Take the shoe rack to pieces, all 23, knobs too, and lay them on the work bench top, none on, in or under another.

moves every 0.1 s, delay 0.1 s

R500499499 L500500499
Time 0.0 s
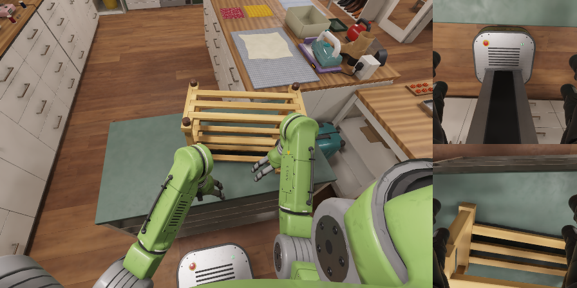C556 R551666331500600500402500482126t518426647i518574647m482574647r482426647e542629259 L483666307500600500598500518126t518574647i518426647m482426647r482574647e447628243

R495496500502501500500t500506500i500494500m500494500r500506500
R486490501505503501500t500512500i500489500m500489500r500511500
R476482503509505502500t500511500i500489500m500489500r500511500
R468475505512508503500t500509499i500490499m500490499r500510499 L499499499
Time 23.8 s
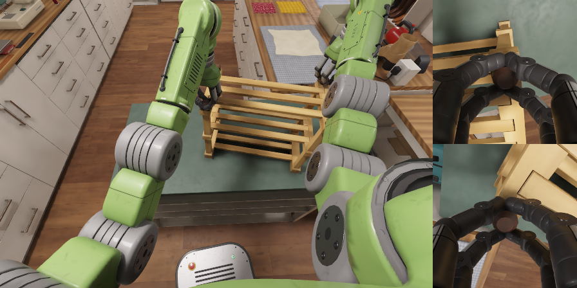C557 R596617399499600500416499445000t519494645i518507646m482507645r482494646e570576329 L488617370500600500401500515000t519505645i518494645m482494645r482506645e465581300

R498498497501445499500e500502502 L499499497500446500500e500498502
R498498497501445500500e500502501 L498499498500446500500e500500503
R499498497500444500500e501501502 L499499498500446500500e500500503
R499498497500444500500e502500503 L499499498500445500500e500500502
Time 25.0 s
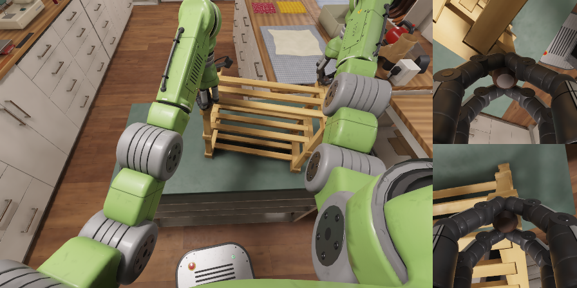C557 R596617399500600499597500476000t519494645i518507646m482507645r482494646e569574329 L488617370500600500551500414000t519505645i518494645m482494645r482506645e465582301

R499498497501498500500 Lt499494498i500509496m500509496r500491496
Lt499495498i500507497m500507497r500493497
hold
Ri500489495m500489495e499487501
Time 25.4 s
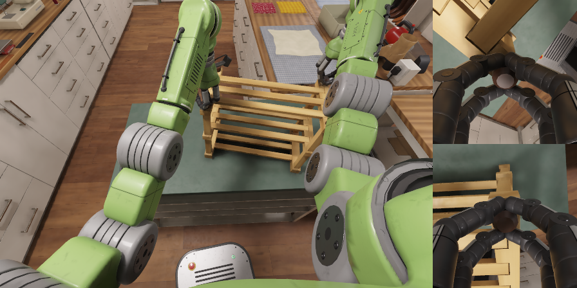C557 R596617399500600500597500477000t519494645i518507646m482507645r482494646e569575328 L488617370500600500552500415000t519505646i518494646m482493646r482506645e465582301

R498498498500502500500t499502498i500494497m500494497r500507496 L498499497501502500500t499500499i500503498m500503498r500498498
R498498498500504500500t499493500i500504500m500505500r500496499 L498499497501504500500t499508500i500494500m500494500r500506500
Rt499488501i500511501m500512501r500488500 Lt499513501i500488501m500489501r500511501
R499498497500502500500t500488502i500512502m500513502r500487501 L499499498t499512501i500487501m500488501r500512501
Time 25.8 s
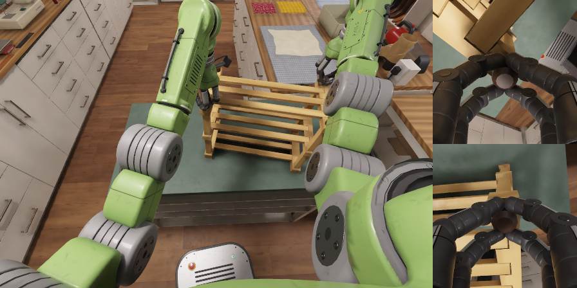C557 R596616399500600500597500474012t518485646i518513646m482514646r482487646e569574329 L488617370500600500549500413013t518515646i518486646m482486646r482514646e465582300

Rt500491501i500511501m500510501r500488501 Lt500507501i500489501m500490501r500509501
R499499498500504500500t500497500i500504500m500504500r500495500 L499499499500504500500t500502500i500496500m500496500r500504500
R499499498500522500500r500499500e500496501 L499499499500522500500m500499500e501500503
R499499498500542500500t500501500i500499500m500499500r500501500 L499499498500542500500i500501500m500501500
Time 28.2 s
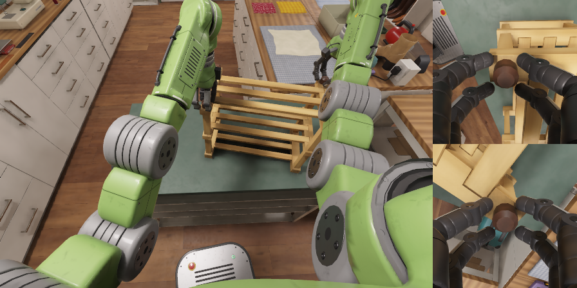C557 R596616399500600500471500596022t518481647i518519647m482519647r482481646e570582331 L488616370500600500543500590022t518519646i518481646m482481646r482520646e464573298

R498498497500555500500 L499499498501553500500
R499498497500554500500 L499500498500553500500
R499499497500554500500 L499500498500554500500
R499499497500555500500 L499499498500554500500
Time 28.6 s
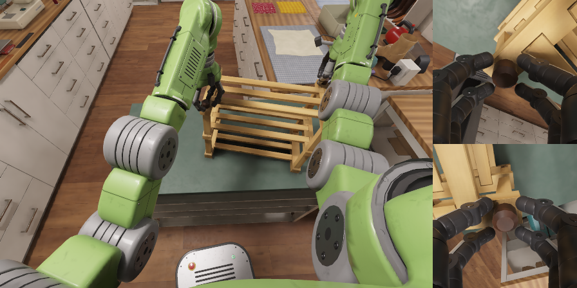C557 R596616399500600500549500587022t518481647i518519647m482519647r482481646e570581331 L488616370500600500594500533022t518519646i518481646m482481646r482520646e464573298

R498498497500555500500 L499499498500554500500
R498498497501551500500e499492498 L498499498500550500500e502512506
R499498497501532500500 L498499498500532499500
R499499497 L499500498500512499500
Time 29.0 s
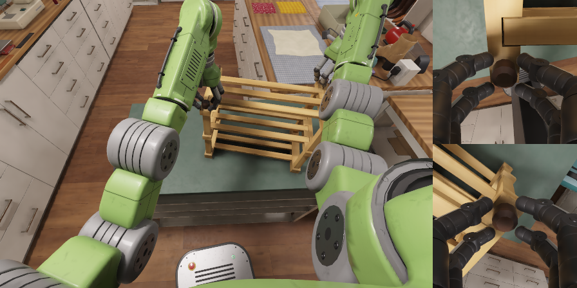C557 R596617399500600500593500538022t518481647i518519647m482519647r482481646e570580330 L488617370500600500595500468022t518519646i518481646m482481646r482520646e464577299

R499499497500502500500 L499499498500502500500
hold
R499499498
hold
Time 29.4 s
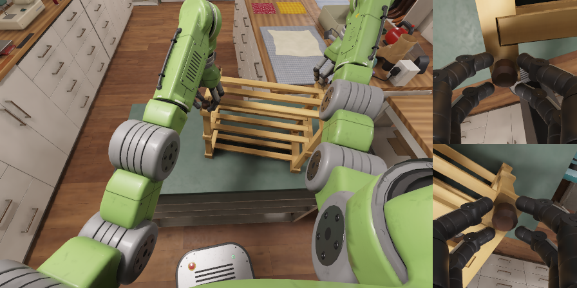C557 R596617399500600500593500536022t518481647i518519647m482519647r482481646e570580330 L488617370500600500594500466022t518519646i518481646m482481646r482520646e465577299

Rt500503500i500497500m500497500r500502500 Lt500498500i500502500m500502500r500499500
R498498497500498499500t500505500i500495500m500495500r500505500 L499500498500498500500t500496500i500504500m500505500r500496500
R498498497500496499500t500505500i500495500m500495500 L499500498500496500500t500496500i500504500
R499499497500497500500t500505500i500495500m500495500r500505500 Lt500496500i500504500m500505500
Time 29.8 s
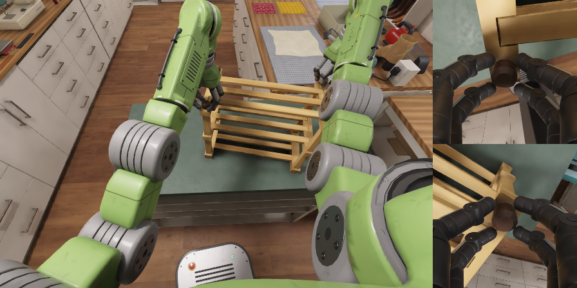C557 R596617399500600500592500539012t518486647i518514647m482514647r482485646e570580330 L488617370500600500595500470015t518515646i518484646m482485646r482516646e465577299

Rt500505500i500495500m500495500r500505500 Lt500496500i500504500m500505500r500496500
Rt500505500i500495500m500495500r500505500 Lt500496500i500504500m500505500
Rt500505500i500494500m500495500r500505500 Lt500496500i500504500m500505500r500496500
Rt500505500i500500499m500495500r500505500 Lt500496500i500504500m500505500r500496500
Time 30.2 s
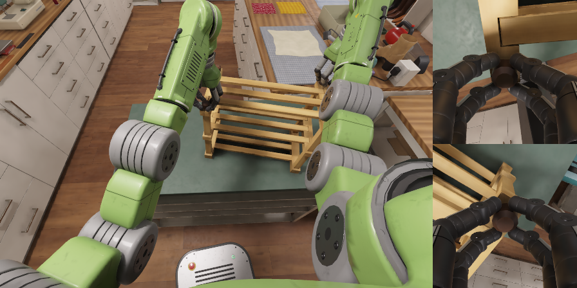C557 R596617399500600500592500540004t518490647i518511647m482510647r482490647e570580330 L488617370500600500595500470007t518511646i518488646m482490647r482513646e465577299

R498498497t500501500i500501499m500495500r500505500 Lt500501500i500505500m500505500
Rt500503498i500494498m500496498r500503498 Lt500501500i500499500m500505500r500496501
R499498497500496500500t500506497i500487496m500491495r500507496 L499499498500496500500i500499500r500496501
R499498498500477500500t500507497m500491495r500508496 L499499498500477500500m500501499r500495500
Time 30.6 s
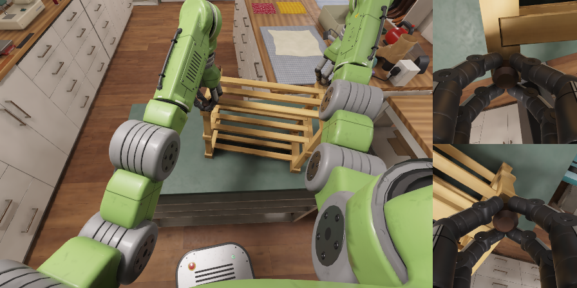C557 R596617399500600500591500541001t519492647i518509647m482507646r482493646e570580330 L488617370500600500596500472007t518511647i518489647m482493648r482509647e465577299

R499498498500457500500t500507497i500490496 L499499498501458500500t500499500i500502500m500503499r500498499
R498498497501447500500t499507497i500490496m500492496r500508496 L499499498501448500500t500494498i500508497m500509496r500494497
R498497497501446500500i500489495m500491496r500510496 L499499498500446500500t500491496i500512495m500514494r500489494
R499497497500446500500t499507497i500487494m500489495r500511495 L499499498500446500500t500490496i500513494m500516493r500487494
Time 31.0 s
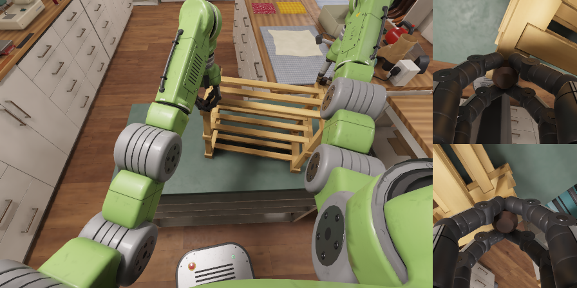C557 R596617399500600500533500594000t519494646i518507646m482506645r482493646e569578329 L488618370500600500587500549000t519508645i518494645m482497646r482505645e465581300

R499498498500446500500 L499498498500446500500m500515493
R499498497500445500500i500487494m500489495r500511495 L499498498500446500500
R499497497501445500500t500508497 L499498498501446500500r500489495
R499498497501446500500 L498498498501446500500i500510496
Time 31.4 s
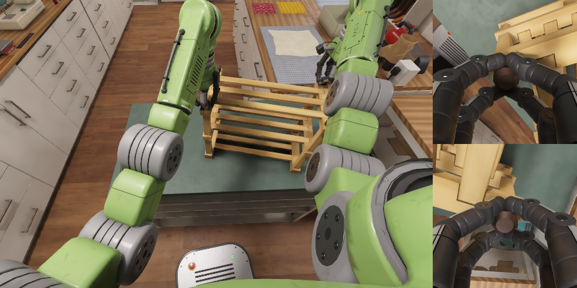C557 R596617399499600500455499589000t519495646i518507646m482505645r482493645e569573328 L488617370500600500526500596000t519507645i518494645m482498646r482505645e465583300

R499498497500446499500e500496502 L498498498500446500500
R498498497500445499500t499508496i500486494m500489495r500512495e500500503 L498499498500446500500
R498498498500445500500e500500503 L499499498500446500500
R499498498500445500500 L499498498500446500500
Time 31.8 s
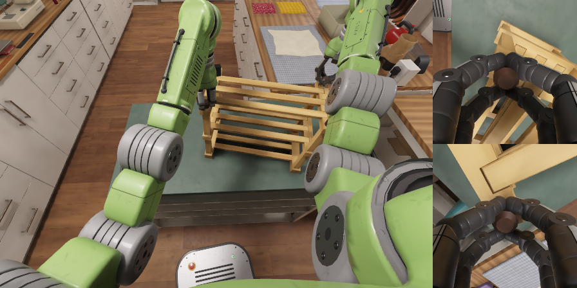C557 R596617399500600500408500539000t519495646i518507646m482505645r482493646e569572328 L488617370500600500458500591000t519507646i518494645m482497646r482505645e465582300

R499498497500445500500m500488495e501499502 L499498498500446500500
R499498497500445500500e501503503 L499498497500446500500e500495501
R499498497500445500500e501503504 L499498497500446500500e500493500
R499497497501446500500e501501503 L499498498500446500500e500495501
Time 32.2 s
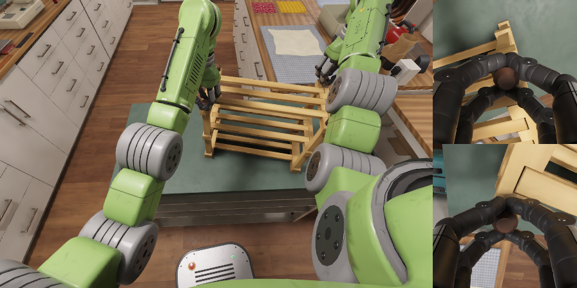C557 R596617399499600499408499461000t519495646i518507647m482505646r482493646e569573328 L488617369500600500406500534000t519507646i518494645m482497646r482505646e465581300

R498498497501446500500e501502502 L499499497500445500500e500498502
R498498497500445499500e500502502 L498498497500445500500e500499502
R498498497500445499500e499502503 L498498498500446500500e500499502
R499498497500445500500e500502503 L498498498500446500500e500499503
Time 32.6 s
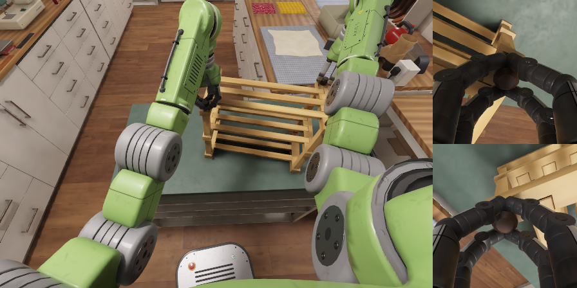C557 R596617399500600500474499403000t519495646i518507646m482505646r482493646e569574328 L488617370500600499415500448000t519507646i518494645m482497646r482505646e465580300

R499498497500445500500 L499498498500446500500e501502504
R499498497501445500500e500495501 L499498497501446500500e501501503
R499498497501445500500r500513494e500497501 L499498497501446500500
R499498497501446500500e500499502 L499498497500446500500e501501503
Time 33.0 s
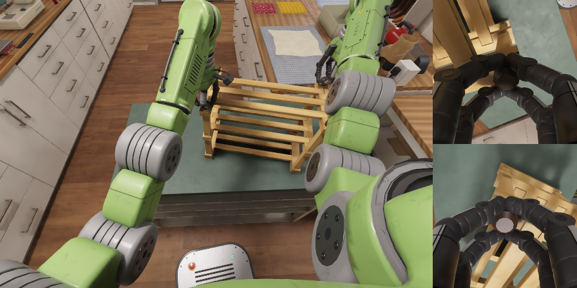C557 R596617399500600500552500415000t519495646i518507646m482505646r482493646e569572328 L488617369500600500478500402000t519507646i518494645m482497646r482505646e465581300

R499498497500446499500e500499503 L499498498500446500500e501498503
R498498498500445499500 L499498498500446500500
R498498498500449500500e500498502 L499499497500450500500
R499498497500468500500 L499499498501468500500
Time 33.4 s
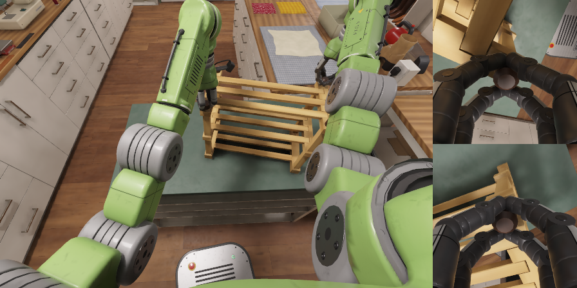C557 R596617399500600499594500466000t519495646i518507647m482505646r482493646e569571328 L488617369500600499544500410000t519507646i518494645m482497646r482505646e465582300

R499498497501488500500 L499498498501488500500
Rt499507497i500488495m500490496r500511496 Lt499494498i500509496m500510495r500491496
R499498497500500500500t499505498i500490496m500492497r500509497 Lt499495498i500507497m500509496r500493497
Lm500508496
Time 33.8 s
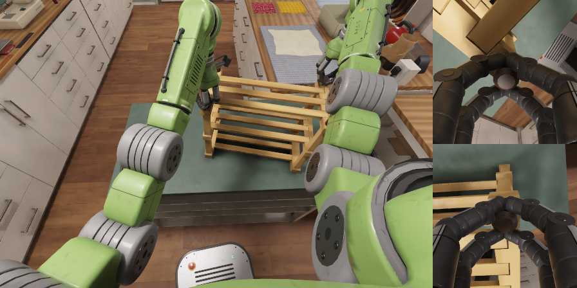C557 R596617399500600500597500477000t519495646i518507647m482505646r482493646e569571328 L488617370500600500553500415000t519507646i518494646m482497646r482505646e465582300

Rt499506497m500492496 Lm500510496r500492497
Rr500510496
hold
L499498497
Li500508497m500508495
L499497497m500510495
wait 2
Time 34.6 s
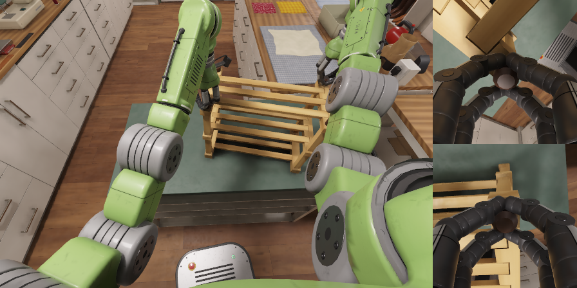C557 R596617399500600500597500477000t519495646i518507647m482505646r482493646e569571328 L488617369500600500553500415000t519507646i518494646m482497647r482505646e465582300

hold
R499498497500502500500t499505498i500491496m500493497r500507497 L499498498500502499500t500496498i500506497m500508496r500494496
R499498497500504500500t499497499i500500498m500502499r500500498 L499499498500504499500t500502500i500498499m500498499r500502499
Rt499489500i500509500m500511500r500491500 Lt499509500i500490500m500487499r500511500
Rt499487500i500512500m500513500r500488500 L499498497t499511501i500488501m500483501r500514501
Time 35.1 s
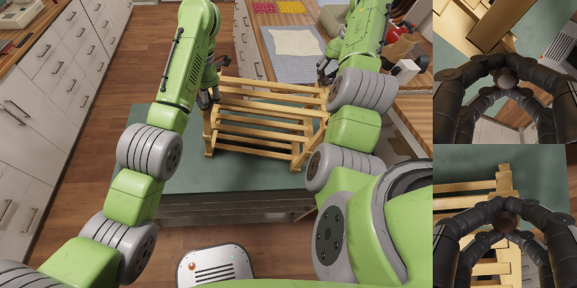C557 R596617399500600499596500473000t519493646i518507646m482507646r482492646e569571328 L488617369500600500550500413000t519509646i518493646m482497646r482506645e465582300

Rt500489501i500513501m500513501r500488501 Lt499510501i500488501m500484501r500514501
R498498497501504500500t500496500r500494500 L499499497500504500500i500494501m500492501r500507501
R498499498500522500500i500502500m500502500r500498500 L499500498500522500500t500501500i500498500r500502500
R499500499500542500500 L499500499500542500500
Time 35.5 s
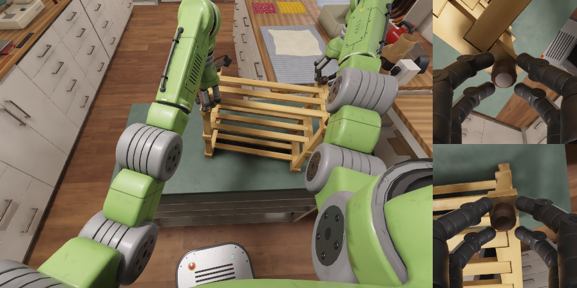C557 R596616399500600500592500461023t518481646i518520647m482520647r482481646e569572328 L488616370500600500538500407023t518520647i518481647m482480647r482520647e465581300

R499499499500552500500m500499500 L499499499500552500500
R499499498500554500500e501506503 L499499498500554500500e501494501
R499498497500554500500e500501502 L499499498500554500500m500501500e501498503
R498499497500553500500e500500502 L499500498500554500500e501500503
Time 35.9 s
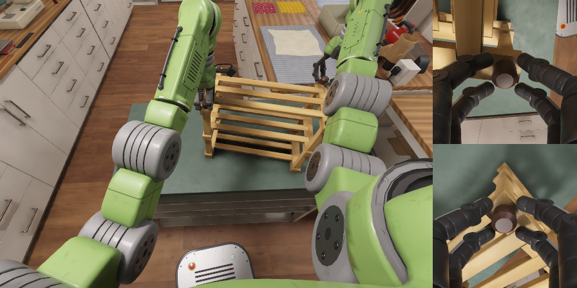C557 R596616399500600500538500407022t518481646i518519647m482519646r482481646e569575329 L488616370500600500462500408022t518519647i518481647m482481647r482519646e465579300

R498499497500553500500e500500502 L498499498500554500500e501500502
R499499498500554500500e500499502 L498499498500554500500e500500504
R499498498500554500500e500499502 L499499498500553500500e501500502
R499498498500554500500e500500502 L499500498500553500500e501500501
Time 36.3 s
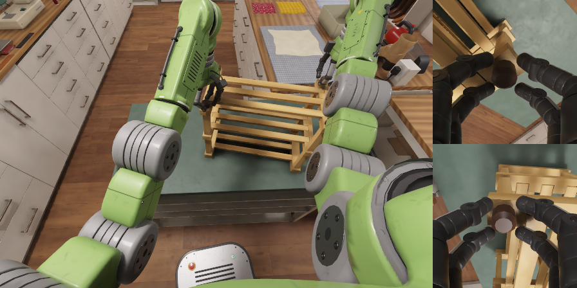C557 R596616399500600500461500408022t518481646i518519647m482519646r482481646e570575329 L488616370500600500407500462022t518519647i518481647m482481647r482519646e465579300

R499499498500554500500e500500502 L499500498500554500500e500500502
R499499497500554500500e500500502 L499499498500555500500e501500502
R498499497500554500500e500499502 L499499498500554500500e501501502
R498499498500554500500 L499499498500554500500
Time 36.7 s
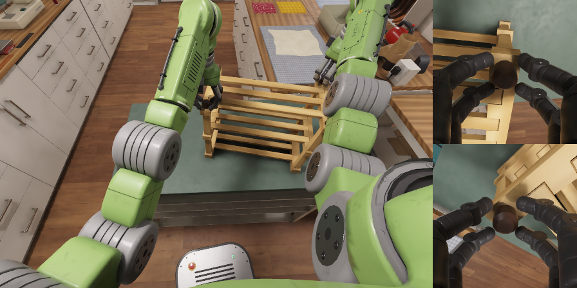C557 R596616399500600500411500455022t518481646i518519647m482519646r482481646e569575329 L488616370500600500405500531022t518519647i518481647m482481647r482519646e465579300

R499499498500554500500e501500503 L499499498500554500500e500497501
R499498498500553500500e501497501 L499499498500554500500e501500502
R499498497500553500500e501498501 L499500498500554500500e501503502
R499499497500554500500e501501502 L499499498500554500500e501501503
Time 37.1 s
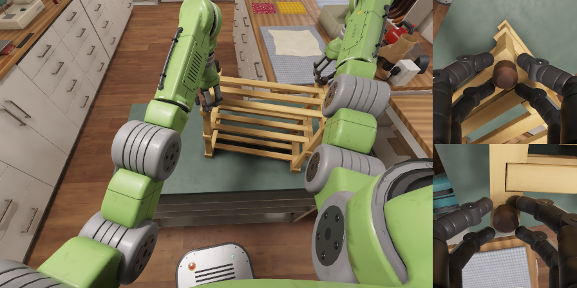C557 R596617399500600500405500532022t518481646i518519647m482519646r482481646e569576329 L488617369500600500456500590022t518519647i518481647m482481647r482519646e465579299

R499499498500554500500e501501502 L499498498500554500500e501499503
R499499498500554500500e501499502 L499499498500554500500e501500502
R499499498500554500500e500499501 L499500498500554500500e501501503
R499498497501554500500e500500501 L499499498500554499500e501501503
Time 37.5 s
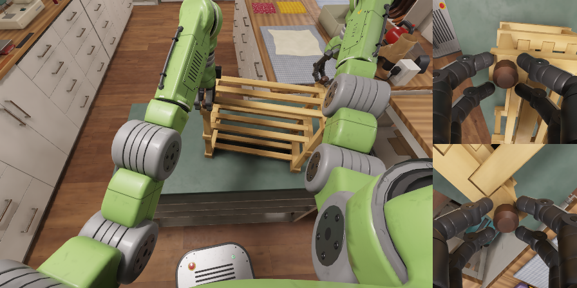C557 R596617399500600500456500590022t518481646i518519647m482519646r482481646e569575329 L488616370499600500533500594022t518519647i518481647m482481647r482519646e465578299

R498498497501554500500 L499499498500554499500
R498499497500554500500e501501503 L498499498500554500500e500498501
R499499498500554501500e500497502 L499499498501554500500e501501502
R499498498500554500500 L499499498500554500500
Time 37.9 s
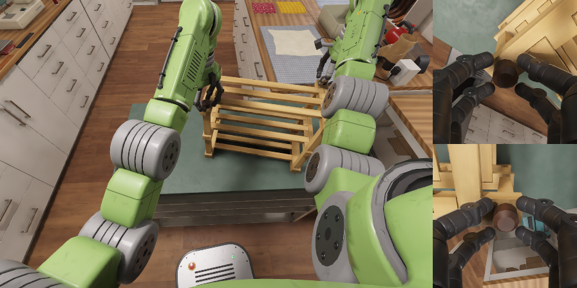C557 R596617399500600500543500590022t518481646i518519647m482519646r482481646e569576329 L488617370500600500594500533022t518519647i518481647m482481647r482519646e465578299

R499499498500553500500e500504502 L499499498500554500500e500496501
R499499498500550500500e499501502 L499499499500550499500e500500502
R499499497500532500500 L499500498500532499500
hold
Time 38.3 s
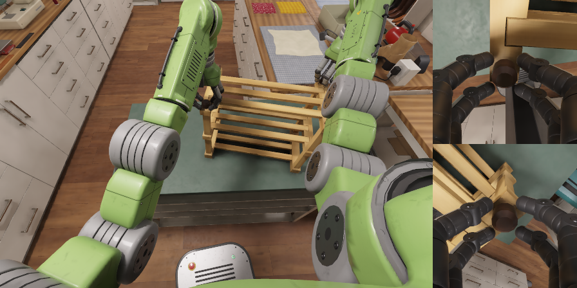C557 R596616399500600500588500547022t518481646i518519647m482519646r482481646e570576329 L488616370500600500595500470022t518519647i518481647m482481647r482519646e465577299

R498499498501502500500
Re501505503 Le501499502
hold
hold
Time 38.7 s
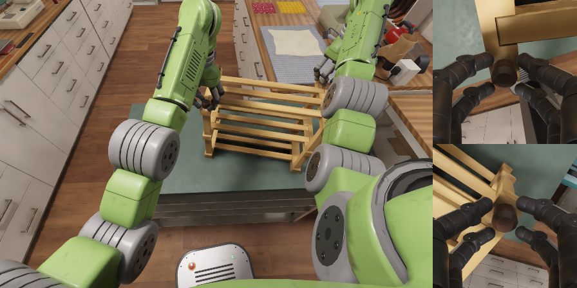C557 R596616399500600500590500543022t518481646i518519647m482519646r482481646e570577330 L488616369500600500594500466022t518519647i518481647m482481647r482519646e465576299

R499498497
hold
R499499497 L498500499
hold
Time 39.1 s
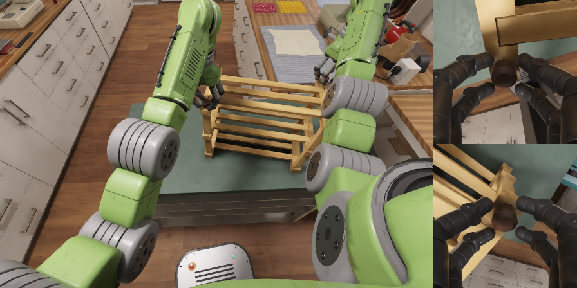C557 R596616399500600500590500543022t518481646i518519647m482519646r482481646e570577330 L488616369500600500594500466022t518519647i518481647m482481647r482519646e464576299

hold
hold
R499499498500498500500t500504500i500495500m500495500r500504500 L499499498500498500500t500495500i500505500m500506500r500495500
R499499497500496500500 L499499498500496500500
Rt500504500i500495500m500495500r500504500 Lt500495500i500505500m500506500r500495500
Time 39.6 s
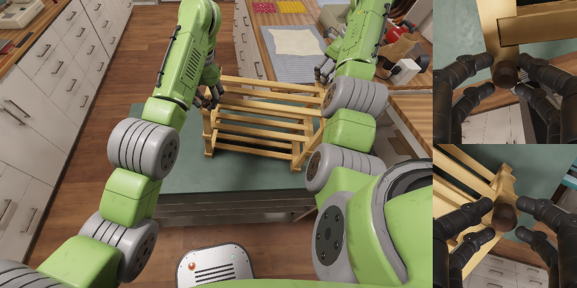C557 R596616399500600500589500545018t518483646i518517647m482517647r482482646e570577330 L488616370500600500595500468018t518517647i518483647m482484647r482517647e464576299

Rt500504500i500495500m500495500r500504500 Lt500495500i500505500m500506500r500495500
R498498498500499500500t500504500i500495500m500495500r500504500 Lt500495500i500505500m500506500r500495500
Rt500504500i500495500m500495500r500504500 Lt500495500i500505500m500506500r500495500
Rt500499500i500499500m500495500r500504500 Lt500495500i500505500m500506500r500495500
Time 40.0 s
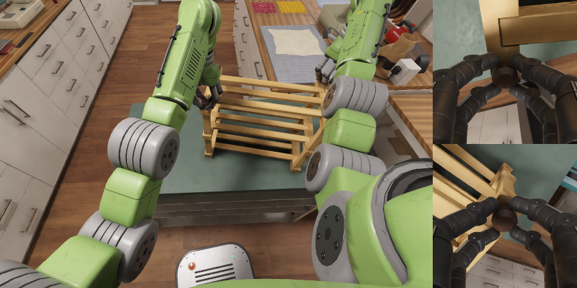C557 R596616399500600500588500547008t518488646i518512647m482511647r482487646e570577330 L488616370500600500595500470006t518511647i518489647m482491647r482511647e464576299

Rm500495500r500504500 Lt500494500i500505500r500495500
Rm500495500r500504500 Li500505500r500494500
R499498497500497499500r500504500 L499499498501496500500t500496498i500505498m500507497r500495498
R499498497500478499500r500505500 L499499498500478500500t500492497i500510496m500511495r500490496
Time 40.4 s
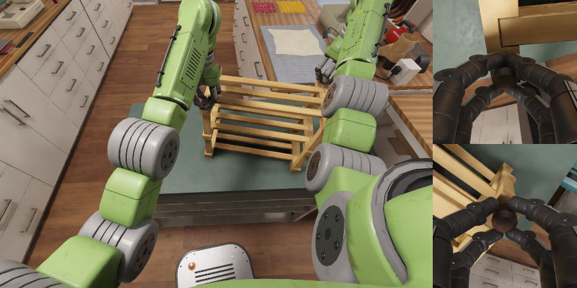C557 R596616399500600500588500547009t518486646i518512647m482507647r482491647e570577329 L488616370500600500596500470000t518507648i518492648m482493648r482508648e464576299

R499498498500458500500t500502499i500495498m500495497r500503498 L499499498500458500500t500490495i500514494m500515493r500487494
R498499498500447500500t500506498i500489496m500490495r500508496 L499499498500448500500t500488495i500515493m500516492r500485493
R499498497500446500500t500509497i500485494m500486493r500512494 L499499498500446500500t500490495i500513494m500515493r500487494e501506505
R499499497500446500500t500508497m500486493r500513494e500493500 L499499498500446500500e501502503
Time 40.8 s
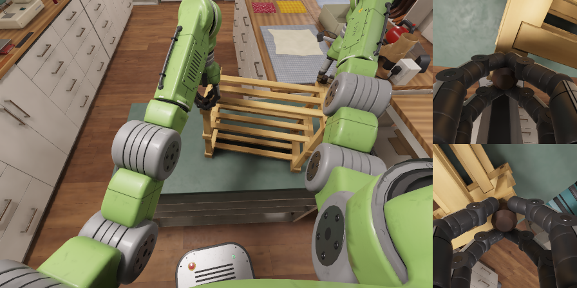C557 R596616399500600500536500593003t518490645i518508646m482504646r482492646e569574328 L488617370500600500592500540000t519505647i518494647m482494647r482506647e465580300

R499498497501446500500e501499502 L499499497500446500500e501500502
R499499497500445500500i500488495e501503501 L499499497500446500500e501499502
R499498498500445500500t500506498e501501502 L499499498500446500500t499490495i500514493e501499502
R498498498500445500500 L499499498500446500500
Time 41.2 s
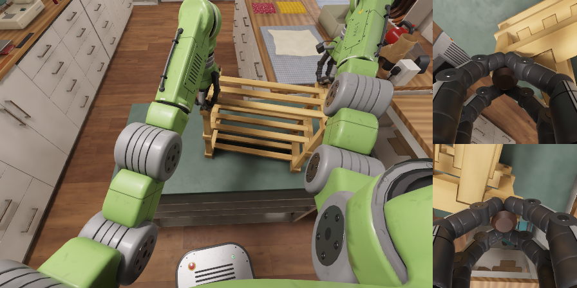C557 R596617399500600500458500591000t519492645i518506646m482504646r482492646e569574328 L488617370500600500536500593000t519505647i518494647m482494647r482506647e465580300

R499498497500445500500e500496501 L499499498500445500500m500515492r500487493e501500503
R499498497500445500500 L499499498500446500500
R499498497501446500500 L499499498500446500500r500486493
R499498497501446500500e500496501 L498499498500446500500
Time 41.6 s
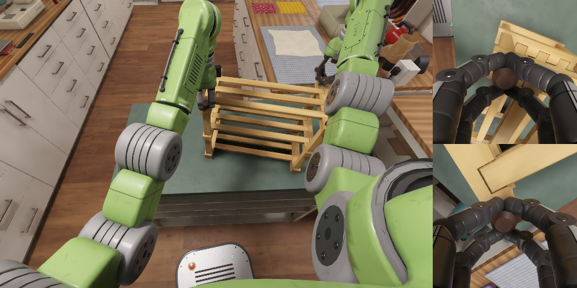C557 R596617399499600500409500541000t519492645i518506646m482504646r482492646e569572328 L488617370500600500468500595000t519505647i518494647m482495647r482506646e465582300

R499498497500445499500e500500502 L498498498500446500500
R499498498500445499500e500499503 L499498498500446500500
R498498498500445500500e500498502 L499499498500446500500
R498498497500446500500i500489495m500486494r500514494e500500502 L499499498500446500500
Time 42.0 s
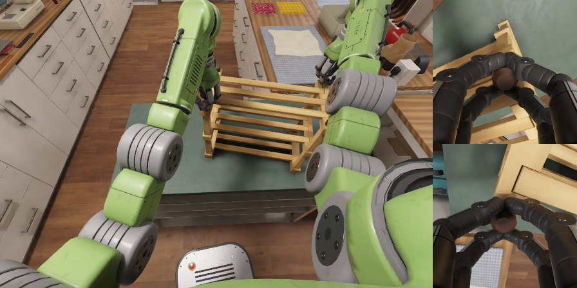C557 R596617399500600500411500454000t519492645i518506646m482504646r482492646e569572328 L488617370500600500406500534000t519505647i518494647m482494647r482506646e465582300

R499498497500446500500e500500502 L499499498500445500500
R499499498500445500500e500499502 L499499498500445500500
R499499498501445500500e500499502 L499499498500446500500
R498499498501445499500e500500501 L499499498500446500500
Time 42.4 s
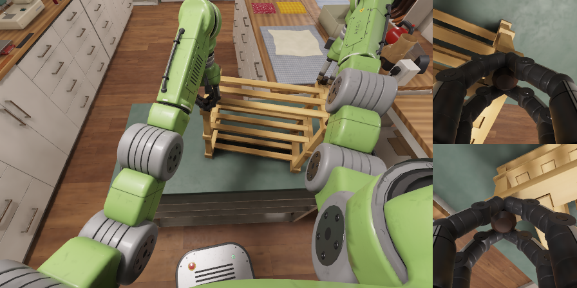C557 R596617399499600500462499408000t519492645i518506645m482503647r482492646e569572328 L488617370500600500406500465000t519505647i518494647m482495647r482506646e465582301

R499499497500446499500e500501502 L499499498500446500500
R499499498500446500500e500500502 L499499498500446500500
R499499498500445500500e501499502 L499499498500446500500
R499499498500445500500e500500502 L499499498501446500500
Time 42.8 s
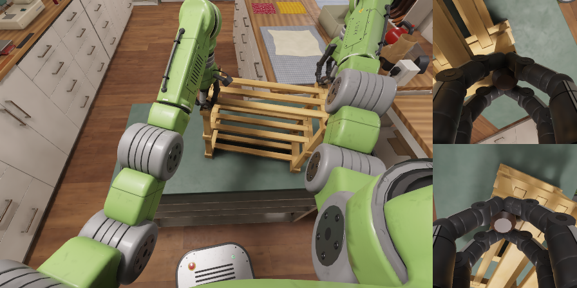C557 R596617399500600500540500408000t519492645i518505645m482503647r482492646e569572328 L488617370500600499460499409000t519505647i518494647m482495647r482506646e465582301

R499499498500445500500e500501502 L498500497501446500500
R498498497501445500500 L498500498500446500500
R498499497501449500500e500497500 L499499498500450500500
R499499498500468500500 L499499498500468500500
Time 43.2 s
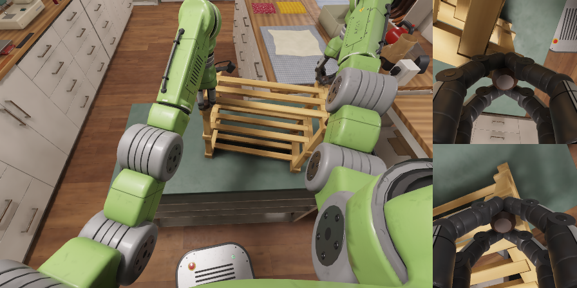C557 R596617399500600500594500465000t519492645i518505645m482503647r482492646e569571328 L488617370500600500536500407000t519505647i518494647m482495647r482506646e465582301

hold
L499499498501498499500
hold
L499499498500500500500
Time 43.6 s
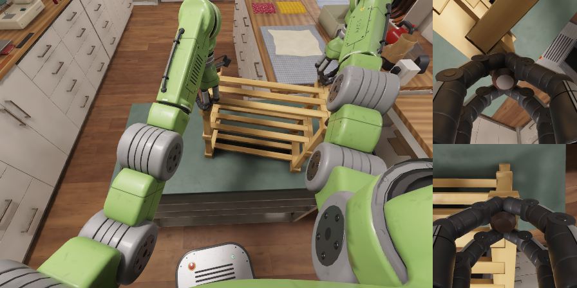C557 R596617399500600499599500483000t519492645i518505645m482503647r482492646e569570328 L488617370501600500554500416000t519505647i518494647m482495647r482506646e465583300

hold
hold
R498495497 L499495498
R498492497e500501502 L499492498
